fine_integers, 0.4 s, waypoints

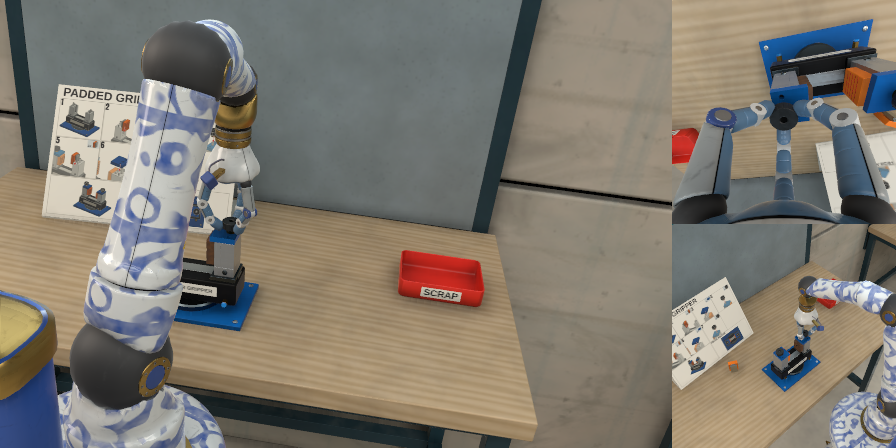R 491 39 177, 1 -1 -100, 54 84 0, 26, tips 0 -21 146, 18 11 146, -18 10 146. Camera -469 -332 706, 88 17 -45, 24 -97 10
49113,3946,17665,8765,30081,-65,2562,0,-2053,14607,1796,1055,14595,-1843,1022,14582

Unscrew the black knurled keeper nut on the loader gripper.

49119,3951,17645,-6252,30666,-150,1091,0,-1294,14293,828,236,14093,-785,525,14093
